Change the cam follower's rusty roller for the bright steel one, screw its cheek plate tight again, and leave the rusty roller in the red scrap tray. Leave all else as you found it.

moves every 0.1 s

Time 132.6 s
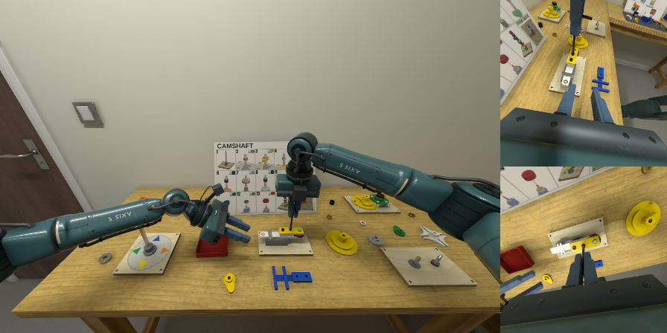C528 R536594347500600499600500495004e595552304 L503602336585553500500500400030e396565292

R500504500
hold
R500503500
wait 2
R500503500
hold
R500504500
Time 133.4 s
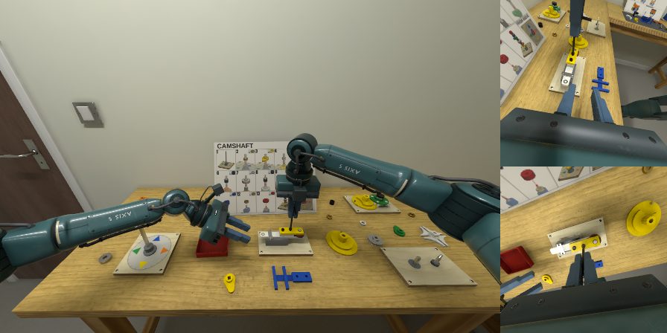C528 R536595347500600499600500495004e595552304 L503602336585553500500500400030e396565292

R500505500
R500505500500494500500
R501505500500483500500
R501505500499476500500
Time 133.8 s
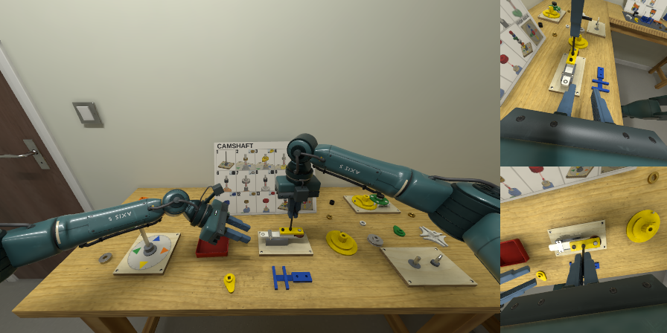C528 R536595347500600499599500511004e596552304 L503602336585553500500500400030e396565292

R501505500499474500500
R501505500500473500500
R501505500500473500500
R501505501499474500500
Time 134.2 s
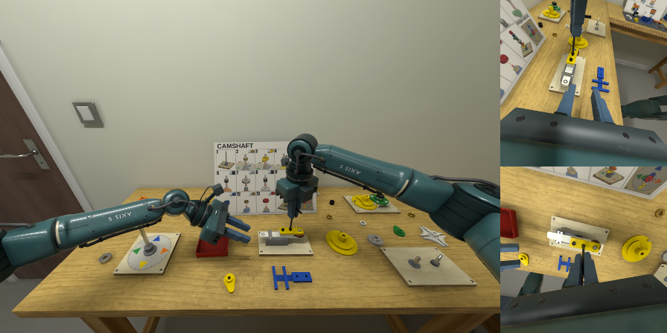C528 R536595347500600499587500549004e596552304 L503602336585553500500500400030e396565292

R501505501499474500500
R501505500500474500500
R500505500500474499500
R500505500500473499500
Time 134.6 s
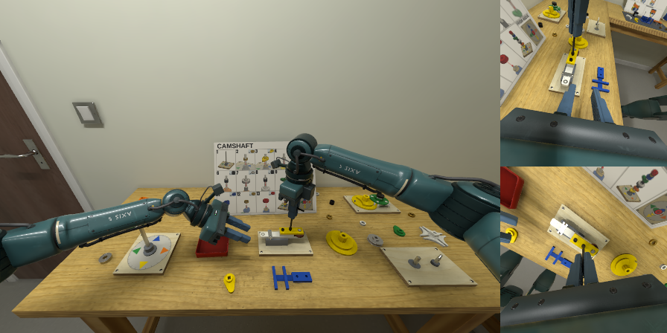C528 R536595347501600500561500579004e596551304 L503602336585553500500500400030e396565292

R501505500500473500500
R500505501499474500500
R501505500499474500500
R501505500500473500500
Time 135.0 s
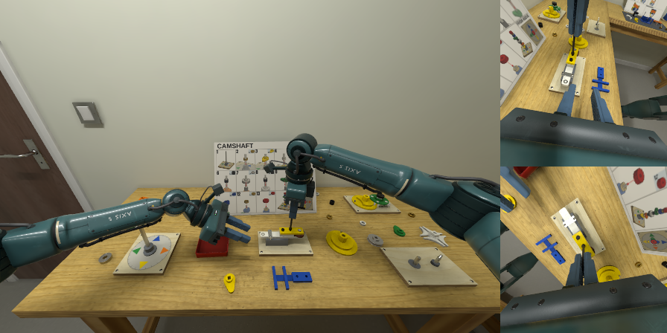C528 R536595348501600500526500597004e596551304 L503602336585553500500500400030e396565292

R501505500500473500500
R501506500499473500500
R500505500499473499500
R500505500499474499500
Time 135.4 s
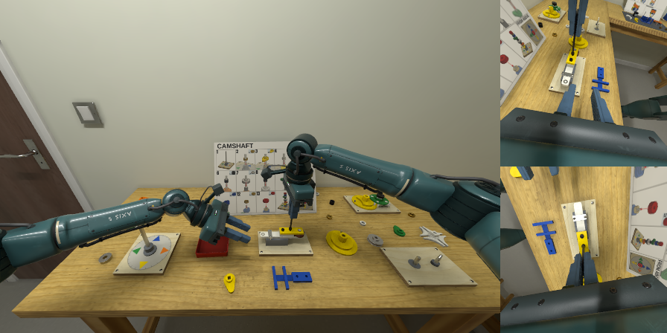C528 R536595348501600501485500599004e596551304 L503602336585553500500500400030e396565292

R501505500500474500500
R501506500500474500500
R501505500499474500500
R500505500499473499500
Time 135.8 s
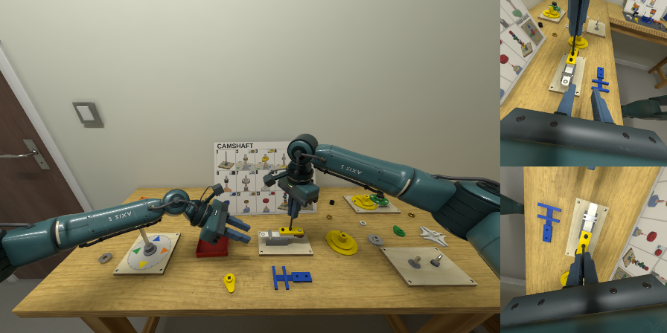C528 R536595348501600501448500586004e596551304 L503602336585553500500500400030e396565292

R501505500500473500500
R501505500500473500500
R501505500499474500500
R500505500499474499500
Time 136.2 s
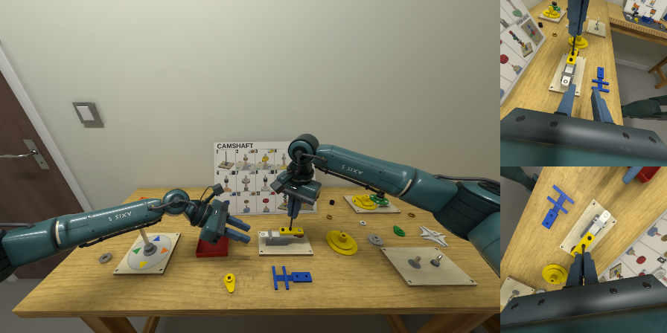C528 R536595347500600501419499559004e597551303 L503602336585553500500500400030e396565292

R500505500500473499500
R501505500500473500500
R501505501499474500500
R500505500499474499500
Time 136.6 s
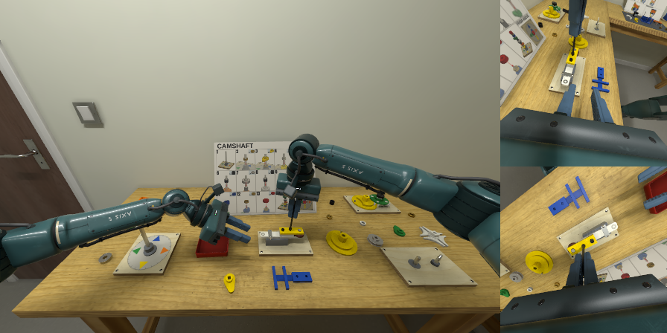C528 R535595347500600501403500522004e597551303 L503602336585553500500500400030e396565292

R500505500500473499500
R500502500500480500500
R500499500500493500500
R500499500500501500500
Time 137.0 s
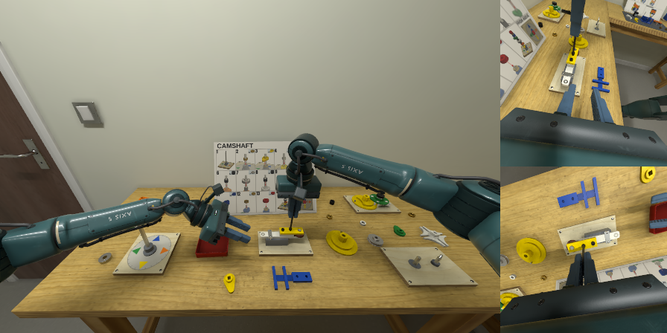C528 R535595347500600501400500501004e597550303 L503602336585553500500500400030e396565291

R500499500500504500500
R500498500500504500500
R500497500
R500497500
